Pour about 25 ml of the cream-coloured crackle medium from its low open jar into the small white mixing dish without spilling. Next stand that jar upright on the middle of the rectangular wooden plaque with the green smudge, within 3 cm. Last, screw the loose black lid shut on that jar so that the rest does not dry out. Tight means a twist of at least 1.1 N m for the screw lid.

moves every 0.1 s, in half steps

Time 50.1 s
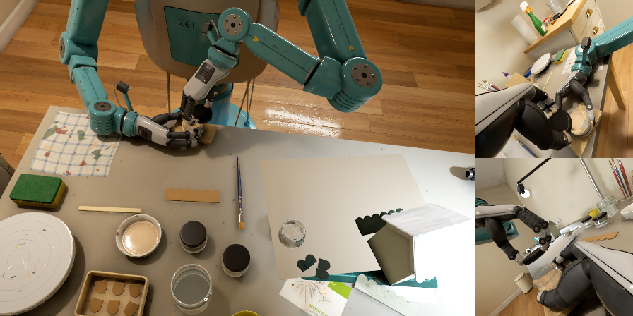C557 R483673387586521547549493413047t515513624i521575625m504577625e397670449 L487659387500600499563500577047t516487625i521425625m504424625e570625380

L477524511
L489514506t500471494
hold
hold
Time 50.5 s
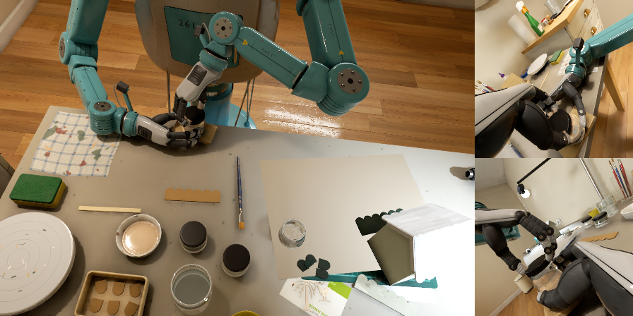C557 R483673387586521547549493413047t515513624i521575625m504577625e397670449 L484662389500600499564500577047t515487625i521425625m504424625e566628379

hold
L500502500
L497504503
L494506504
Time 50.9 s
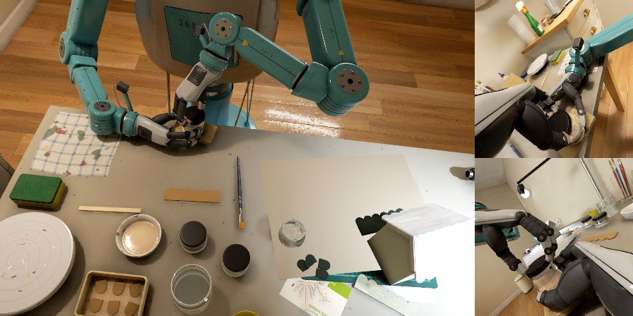C557 R483673387586521547549493413047t515513624i521575625m504577625e397670449 L484662389500600500564501577047t514487625i521425625m504424625e566628379

L492508503
L495510502
L497510501
L500508500t503471494
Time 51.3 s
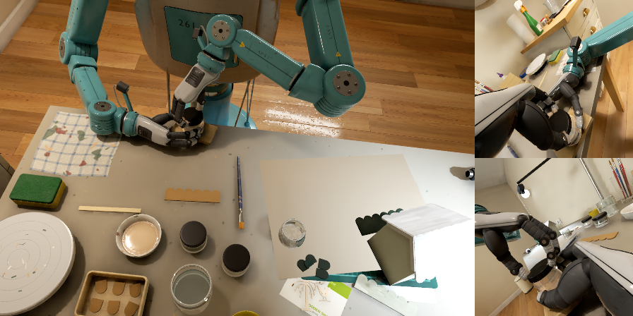C557 R483673387586521547549493413047t515513624i521575625m504577625e397670449 L483664389500600500564500577047t514487625i521425625m504424625e565629380

L500510500
Rt502530493i500480495m500488497 L500510500
R500500500 L500500500
hold
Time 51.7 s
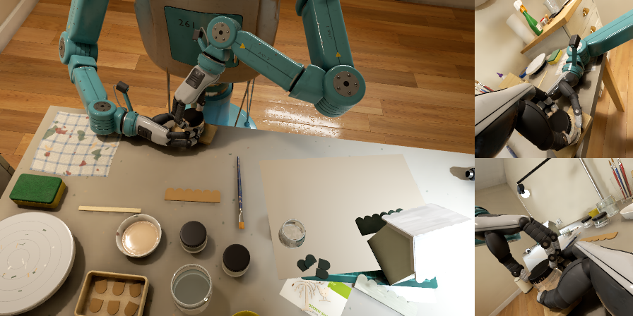C557 R483673387586521547549493413047t515513624i521574625m504577625e397670449 L483665389500600499564501577047t515487625i521425625m504424625e565630380

hold
hold
hold
hold
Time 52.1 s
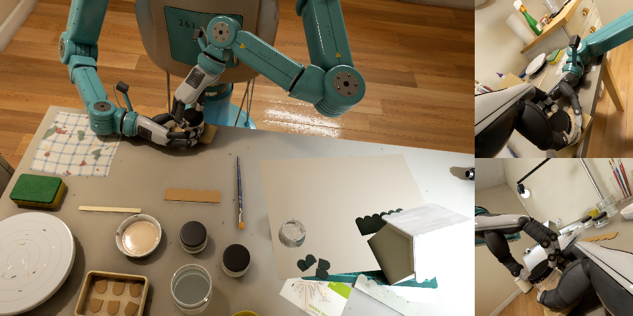C557 R483673387586521547549493413047t515513624i521574625m504577625e397670449 L483665389500600499564501577047t515487625i521425625m504424625e565630380

hold
hold
hold
hold
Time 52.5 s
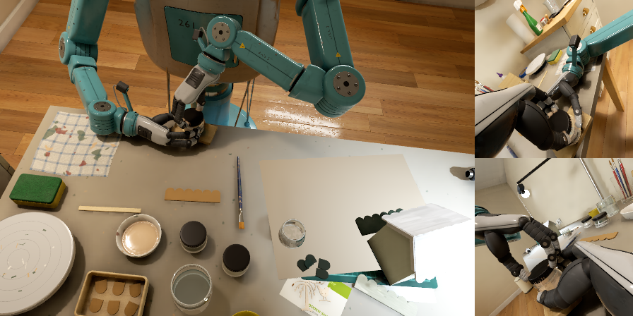C557 R483673387586521547549493413047t515513624i521574625m504577625e397670449 L483665389500600499564501577047t515487625i521425625m504424625e565630380

L500502500500510500500
L500504500500522500500
L500506500500532500500
L499508502500538500500
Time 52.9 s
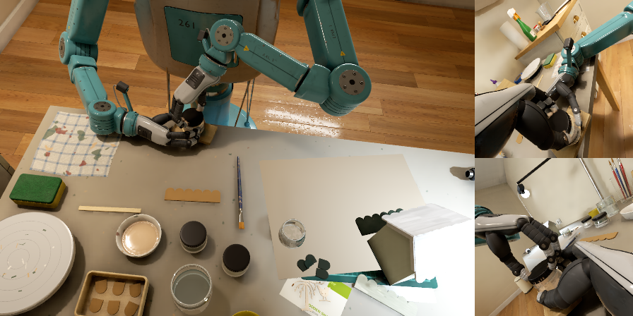C557 R483673387586521547549493413047t515513624i521574625m504577625e397670449 L483665389500600499574501568047t516487625i521426625m503424625e569629380

L499508502500548500500
L501506503503560499500
L501506503503580499500
L502506501502596501500
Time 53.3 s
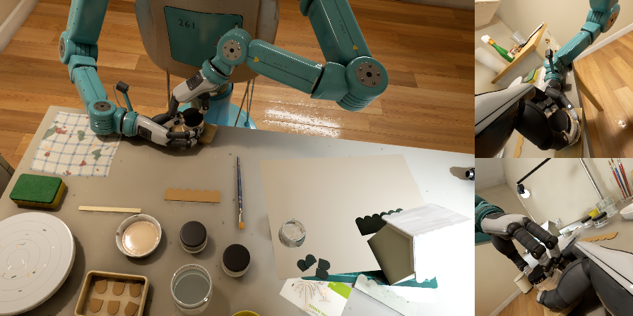C557 R483673387586521547549493413047t515513624i521574625m504576625e397670449 L483665390501600500595499530047t516487625i521426625m503425625e577624381

L502506501502602501500
L502506501500602500500
L502506501500602500500
L503506499502604501500t499471494m501509498
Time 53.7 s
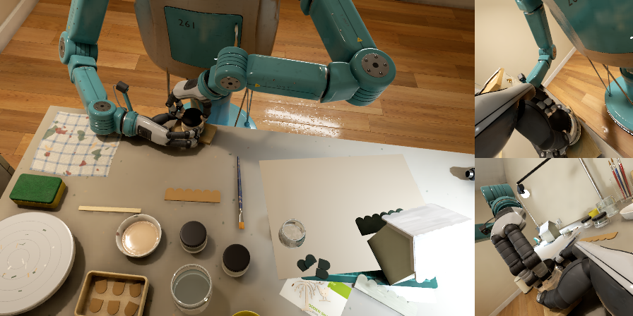C557 R483673387586521547549493413047t515513624i521574625m504576625e397670449 L484666390501600499591499459047t518487625i521426625m503425625e575618379

L501506498502606501500
L500504500502608501500
L500504500500608500500e409498482
L500506500500606500500t497471494
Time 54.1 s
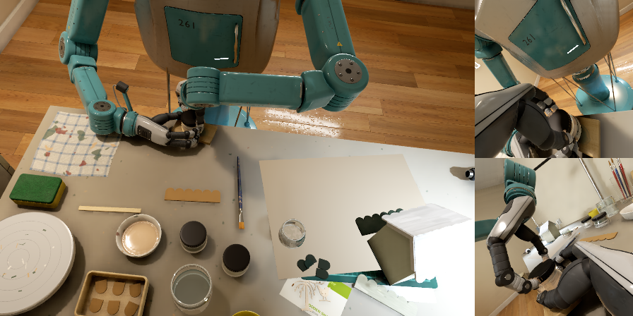C557 R482673387586521547549493413047t515513624i521574625m504576625e397670449 L484666389500600500538500407047t518487625i521426625m504425625e560619376

L499506497500606500500
L499504497500606500500e404482497
L496504498500608500500e408456499
L498506499498608499500e415450502
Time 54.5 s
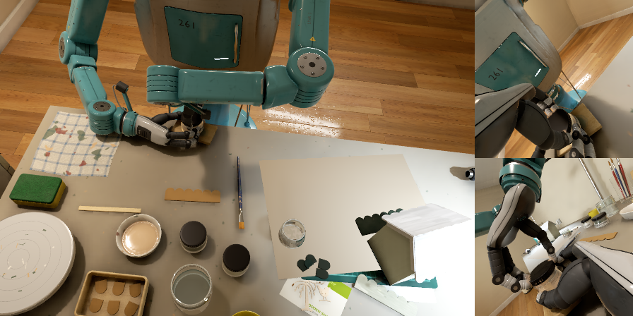C557 R482673387586521547549493413047t515512624i521573625m504576625e397670449 L484666389500600500464500407047t518487625i521426625m504425625e541615375

Ri499482496m501490498 L498504499498606499500
L496504498500602500500e439480512
L496504498500568500500
L497504501500530500500t496471494
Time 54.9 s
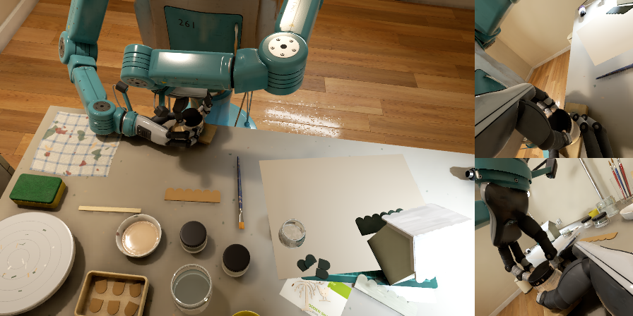C557 R482673387586521547549493413047t515512624i521573625m504575625e397670449 L484666388500600500415500448047t517487625i521426625m504425625e530609376

hold
L497504503500502500500
hold
hold
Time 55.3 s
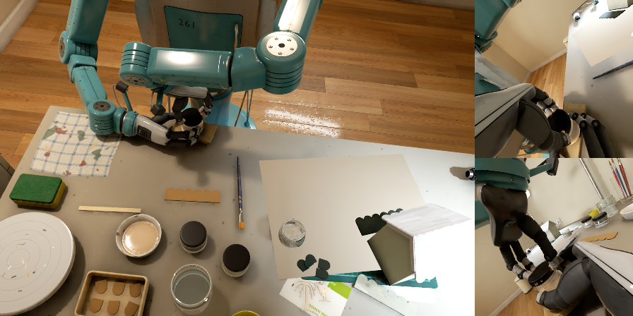C557 R482673387586521547549493413047t515512624i521572625m504575625e397670449 L484666388501600500413500451047t515487624i521426625m504424625e529609376

hold
hold
hold
L500500500500500500500
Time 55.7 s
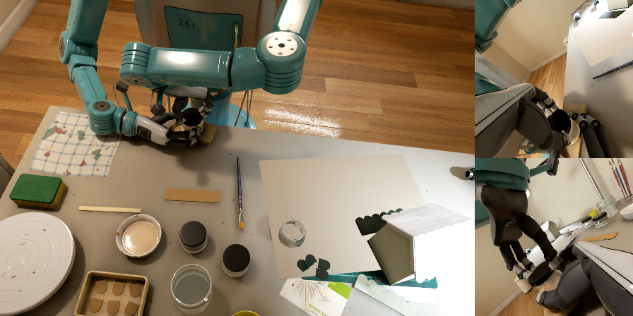C557 R482673387586521547549493413047t515512624i521572625m504575625e397670449 L484666388501600500413500450047t515487624i521426625m504424625e529609376

hold
hold
hold
L500500500
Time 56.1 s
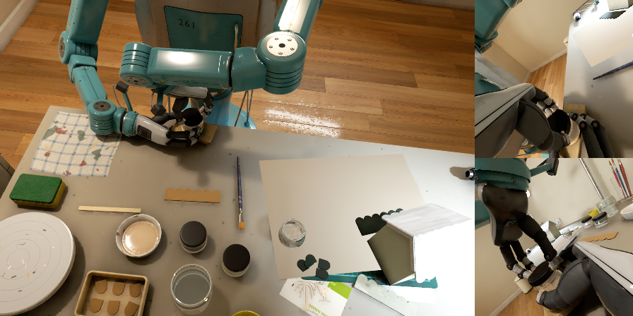C557 R482673387586521547549493413047t515512624i521573625m504575625e397670449 L484666388501600500413501450047t514487624i521426625m504424625e529609376

Lt501471494m501511497
hold
hold
L500500500500500500500t501477496i499514497m500509498
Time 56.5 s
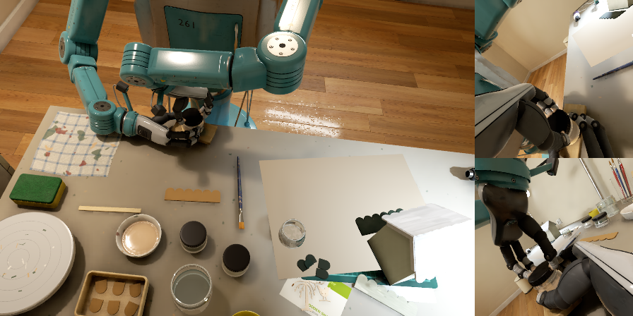C557 R483673387586521547549493413047t515512624i521573625m504575625e397670449 L485666388501600500413501450047t514487624i521426625m504424625e530609376

Lt500491499i500505499m500504499
Lt500501500i500499500m500499500
Lt500501500i500499500
Lt500501500i500499500m500498500
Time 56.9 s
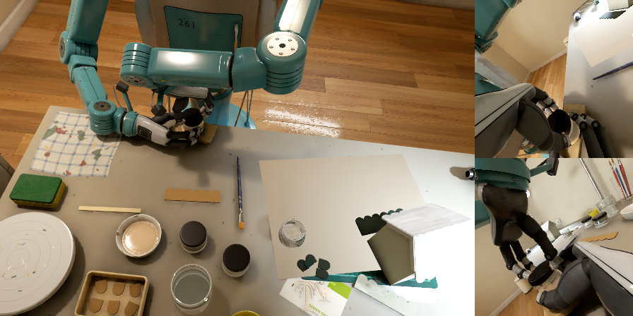C557 R483673387586521547549493413047t515512624i521573625m504575625e397670449 L485666388501600500413501450051t514489624i522424625m504423625e530609376

Lt500501500i500498500m500498500
Lt500504500i500494500m500495500
Lt500509500i499487500m500490500
Lt500507500m500491500
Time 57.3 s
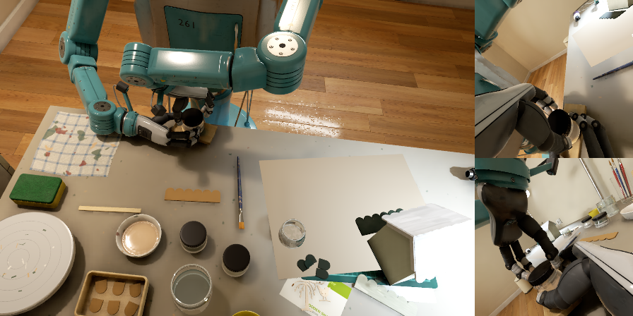C557 R483673387586521547549493413047t515512624i521573625m504575625e397670449 L485666388501600500413501450062t514493625i522417625m504417625e530609376

Lt501503500
Li500499500
L497498501t501499500
L494494504500496500500t500499500
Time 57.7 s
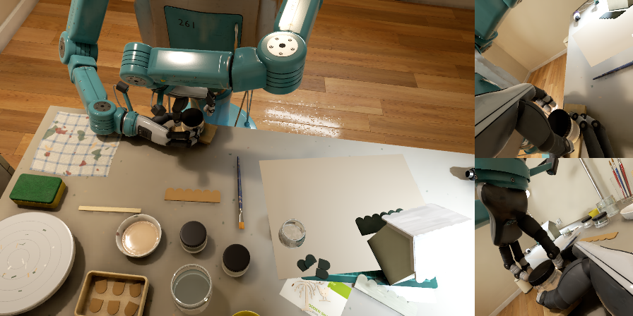C557 R483673387586521547549493413047t515512624i521573625m504575625e397670449 L484666388501600500413501450070t515496625i521411625m504411625e529609376

L495494502499460502500
L497498501499418502500e540500490
Rt503532493m499490498 L501502498502394501500e560490486
L501500498502390501500
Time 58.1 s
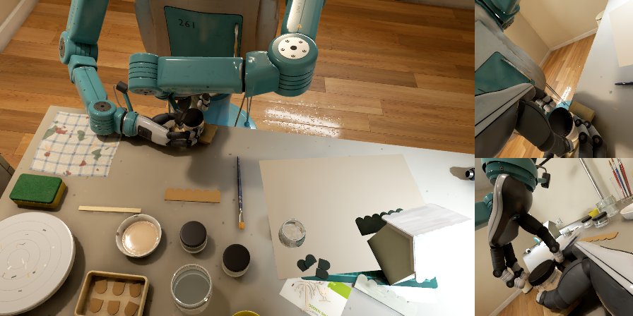C557 R483673387586521547549493413047t516512624i521573625m504576625e397670449 L484665388500600500446500416070t515496625i521411625m504411625e536608375

L501500498500388500500
L500500500500388500500
L503500499502388501500t504501500
L503502499502388501500e606500509
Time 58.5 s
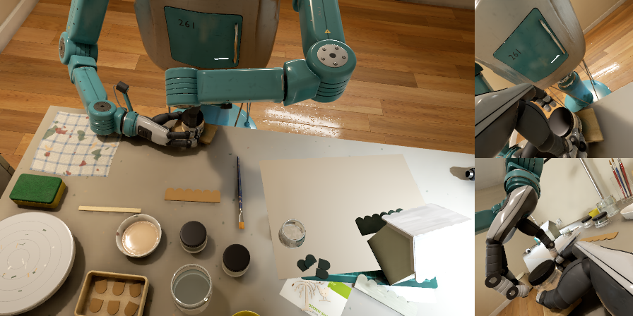C557 R483673387586521547549493413047t516512624i521573625m503575625e397670449 L484665388500600499524499403069t514495624i521411625m504411625e555611374

L503502499502386501500
L500500500502388501500
L500500500501398503500e569468519
L500500500499410502500
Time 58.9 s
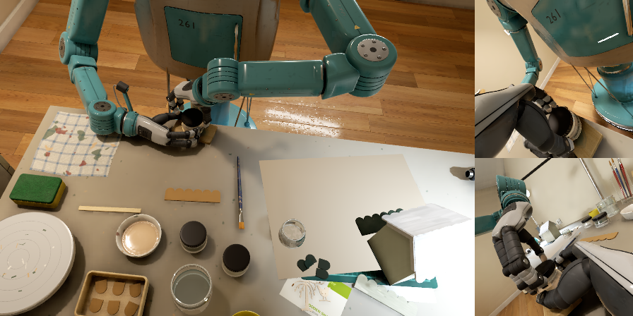C557 R483673387586521547549493413047t516512624i521573625m503575625e397670449 L484665388501600500586499449070t516496624i521411625m504411625e573607377

L501500503499418502500t499500500
Rt501532493 L501500503499422502500e521470507
L501498503502422501500
L499500502502420501500
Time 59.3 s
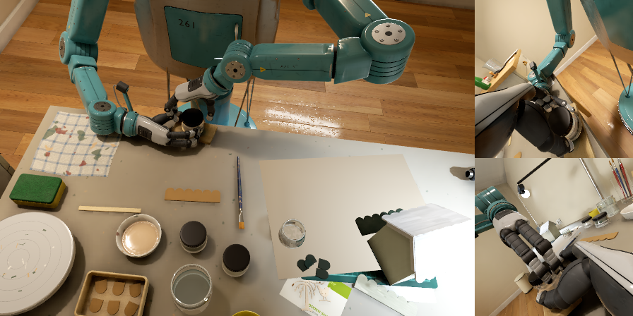C557 R483673387586521547549492413047t516512624i521573625m503576625e397670449 L485665389501600500600499504070t515496624i521411625m504411625e578601379

L498500499500410500500
L498500499499400502500
L498498499499392502500e427544482
L498498499497390501500
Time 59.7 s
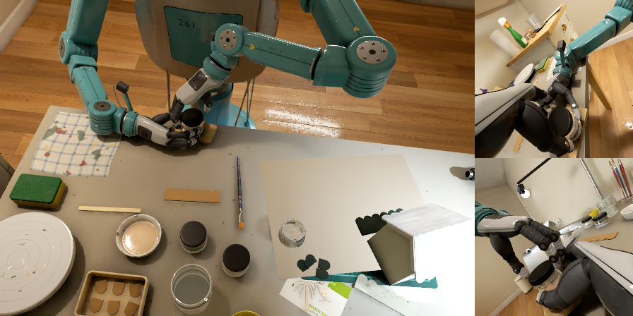C557 R483673387586521547549493413047t516512624i521573625m503576625e397670449 L484665389500600501574500567070t515496624i521411625m504411625e570610376

L498500499498388499500e379530481
L498500499501388498500e369492488
L501502498499388497500m500499500e370454495
L503502499499398497500e388444503
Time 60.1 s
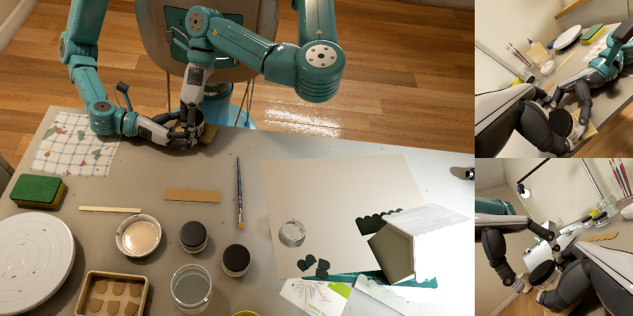C557 R483673387586521547549493413047t516512624i521573625m503576625e397669449 L483665389499600500503500600069t515496624i521412625m504412625e545609374

L503508499499436497500i500499500m500498500e431460506
L503512499e472480503
L503510499501496498500i499497500e493492501
Li498495500
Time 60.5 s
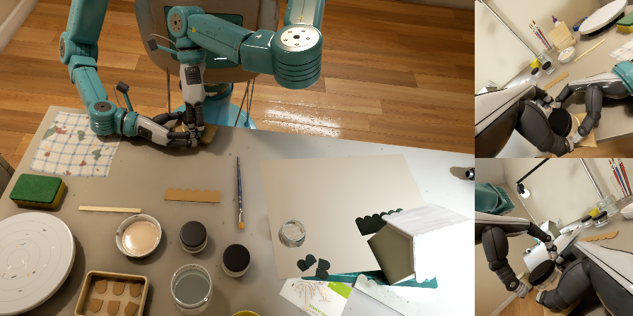C557 R483673387586520547549493413047t516512624i520573625m503576625e397670449 L483665389500600498475501597069t515496624i522414625m504410625e536603374

Rt500532493 Lm500501500
Li498494500
hold
Li498494499
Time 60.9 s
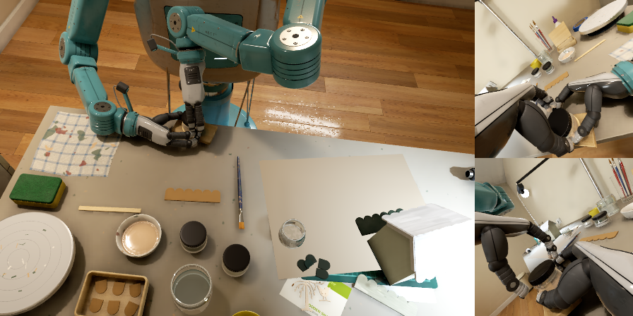C557 R483673387586520547549493413047t516512624i520573625m503576625e397670449 L483665389500600498475502597069t515496624i521413626m504411625e536603374

Li498494499
Li498493499
hold
L500502500t500495500i501501500m500505500
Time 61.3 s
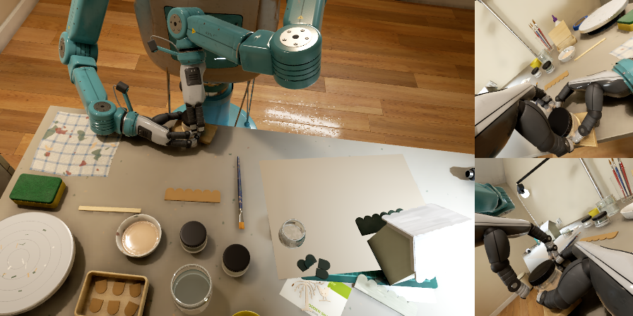C557 R483673387586520547549493413047t515513624i520573625m503576625e397670449 L484666389500600499475501597072t515496624i519407625m504411625e536603374

L500494500i502503501e502486501
L500492500t500495500m500505500e500476500
Lt500496500m500505500e497476501
Lt500496500m500505500e497482501
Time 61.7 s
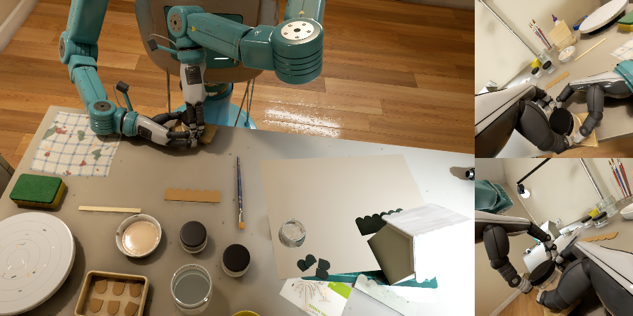C557 R483673387586521547549493413047t515512624i521573625m503576625e397670449 L484665389500600499475501597062t515490624i521409625m504417625e536600374

L500502500t500496500i500501500m500505500e497482501
Rt500531494i500482496m501490497 L500504500t500496500i501500500m500505500e497486501
Lt500501500i501500500m500505500
L500502500i500501500m500505500
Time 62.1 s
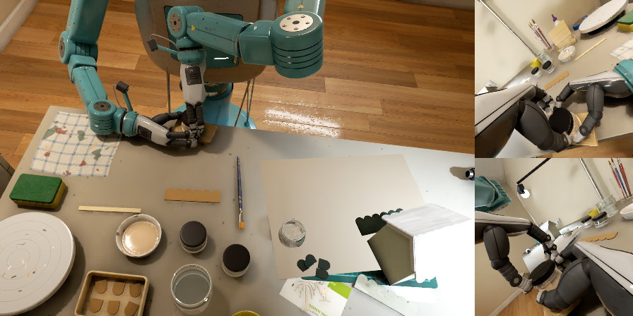C557 R483673387586521547549493413047t515513624i521573626m504576625e397670449 L484665389500600500475501597058t515489624i521408625m504423625e535597375

Lt500494500i500504501m500501500
Lt501482498i499511500m500503499
Lt502472495i499518500m500507498
Lt502472494i500519499m500509497
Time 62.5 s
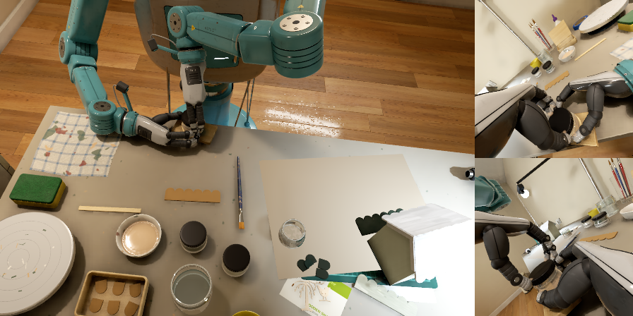C557 R483673387586521547549493413047t515513625i521574626m504576625e397670449 L484665389500600499475501597054t515486624i520411625m504423625e535597375

Lt502472494i501519499m500512497
Lt501471493i501510499m500517496
hold
hold
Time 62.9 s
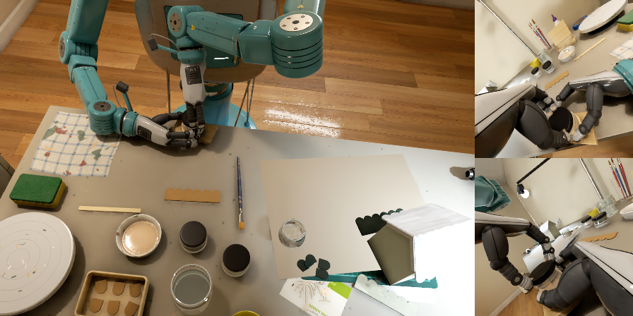C557 R483673387586521547549493413047t515513625i521574626m504576625e397670449 L484665389500600500475500597048t516484624i521420626m503423625e535597375

hold
hold
hold
L501504498500520500500
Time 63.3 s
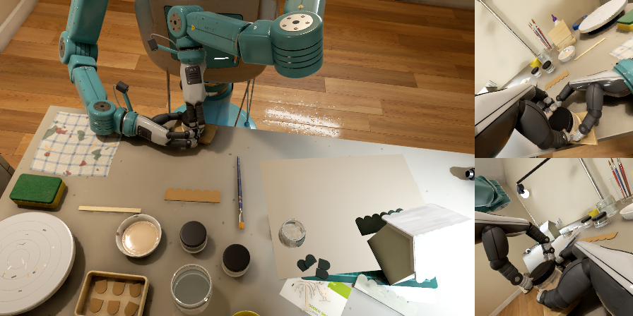C557 R483673387586521547549493413047t515513625i521574626m504576625e397670449 L484665389500600500475500597048t516484624i521420626m503423625e535597375

L500504500500544500500
L499504497500566500500
L499504497502580501500e567468498
L499504497502588501500
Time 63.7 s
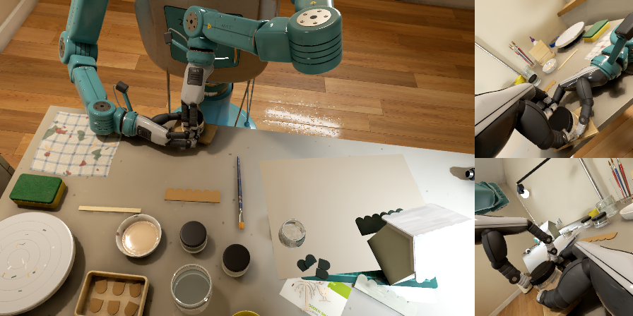C557 R482673387586521547549493413047t515513625i521574626m504576625e397669449 L484665389501600500517500599047t516484624i521420626m503423625e544592374

L499504497499588502500
L499504497499588502500e588476510
L498504499502590501500t500472493m502516496
L498504499502590501500
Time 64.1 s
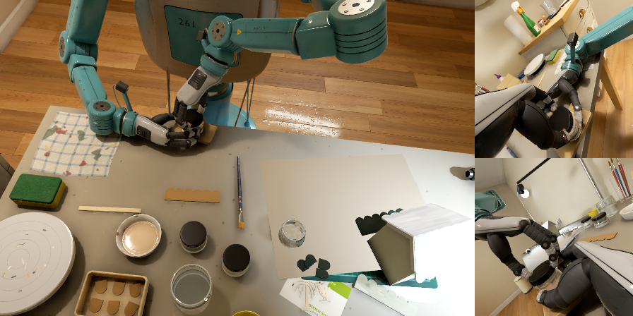C557 R482673387586521547549493413047t515513625i521574626m504576625e397669449 L484665389500600500572500569047t516484624i521420626m503423625e562586376

L498504499502590501500e546460519
L497504501502590501500
L497504501502586501500e460412525
L497504501501572503500
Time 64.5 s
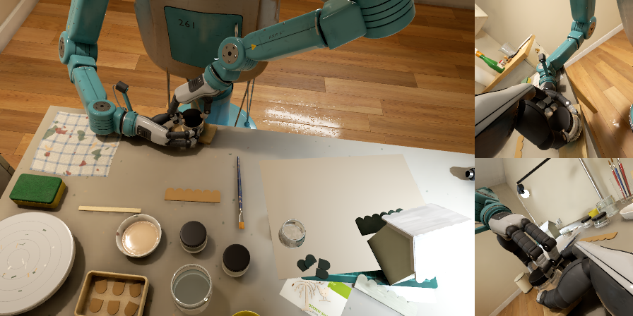C557 R482673387586521547549493413047t515513625i521573626m504576625e396670449 L484665389500600500599500513047t515484624i522420626m504423625e564573381

L498504499499558502500
L496502498500550500500
L496502500500554500500e422466521
L497502501500562500500e457500502
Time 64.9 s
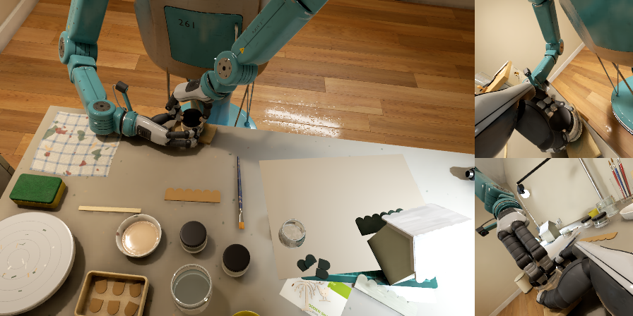C557 R482673387586521547549493413047t515513625i521573626m504576625e397670449 L484665388499600499596501473047t515485624i522421626m504424625e546559387

L502504501503570499500e471516491
L499504502501576498500e472528485
L498504504500578500500e481538478
L501504503500580500500t499471493i499509499e488550473
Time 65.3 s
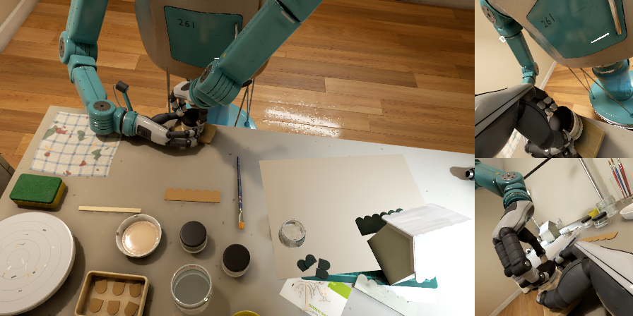C557 R482673387586521547549493413047t515512625i521573626m504575625e397670449 L484665388499600500570501429047t518484624i521420626m504425625e542564384

L501504503501580498500e489558471
L501504503501582498500t496471493m501513497e488564470
Rt500533493 L503504503501576498500e489564475
L505506503499556497500t494473493i500512498m502511497e491550482
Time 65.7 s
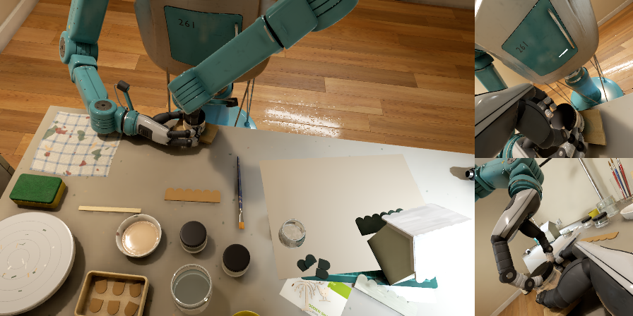C557 R483673388586520546549492413046t516512625i521573626m504574624e397670449 L483665388499600501523501403041t516480624i520419626m503429625e540576379

Rt498531493 L505506503499538497500e493532490
L505504503499532497500e490528493
L506506501501530498500t502481495i501513499m501507498
L507508499501528498500e492526494
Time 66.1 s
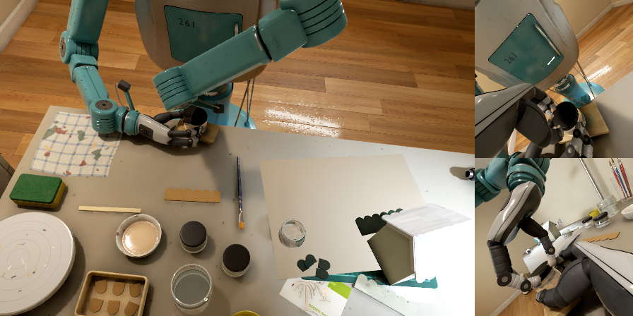C557 R484673388586520546549492413046t517514625i522574626m504576625e397670449 L482665388499600501500501400030t509472622i519420625m505433623e538582377

L509506500499536497500t506481495i501519497m500511498e494532493
L509506500499554497500e483542494
Rt496529493i500479494m500489497 L510506498499566497500t506481495i502519497e478546496
L511506496499554497500t505480494i502519496m500506499e479540497
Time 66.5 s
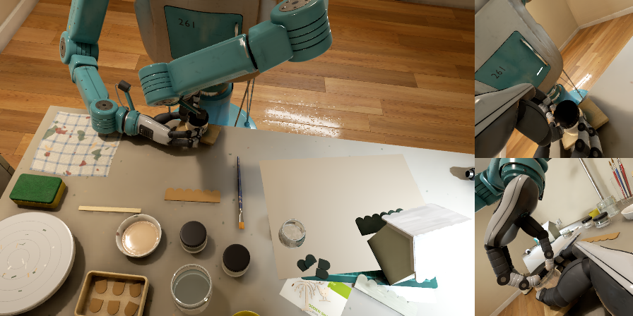C557 R483673387586521546548493413044t517517625i522576626m504576625e397670449 L483665389500600501467501406021t512468622i519423625m504441623e534590376

Rt496525494i499477494m500488497 L507506494498538499500i501520496m500504499e487530499
L505504494497530501500t506483495i501522495m500503500e494522499
Rt498517496i499477494 L503502493497528501500i500524495m500503499e492522498
Rt499509498i500480495m501491498 L502502490496528498500e491522500
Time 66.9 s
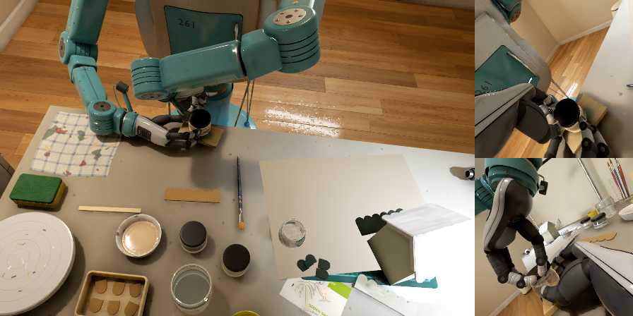C557 R483673386586521546548493413036t514525623i521576626m503575625e397670449 L483666390500600502446501416016t510464622i520422625m504445622e532595376

Rt498504499i500484497m501493499 L502502490496534498500e488528501
Rt498499500i500489498m500496499 L504504491497552501500e486542502
Rt499496501i500491499m500498500 L502506490497560501500t507487496m500500501e485550504
L501506489496540500500i501523495e489534504
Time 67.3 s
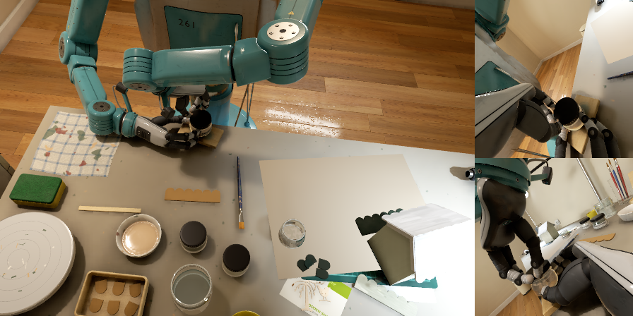C557 R482673386587521545548493412037t513523624i522576626m503575625e397670449 L483665390501600502422502438013t512462622i518421625m504446621e529603376

Rt502498500i499492499m501498500 Lt505485493i502522496
L500506487497504503500
R500500500500500500500 L500500500500500500500t504486494
Rt501500500 Li502521496
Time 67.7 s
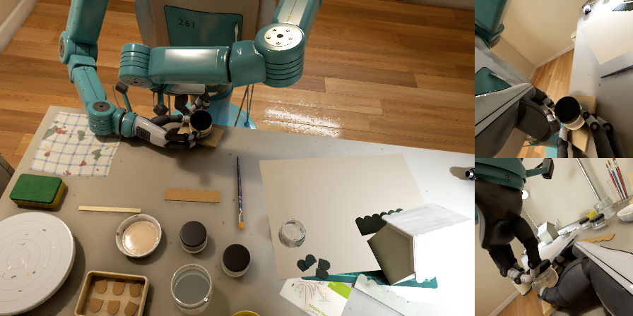C557 R482673386587521545547493412041t515522624i521579626m504576625e397669449 L483665391502600502418503442007t513457619i519424625m504446622e528605376

Lt504488496i501520496m500503499
Li500516496m500504499
Lt504490496m500504499
Lt504489496i500516496m500505499
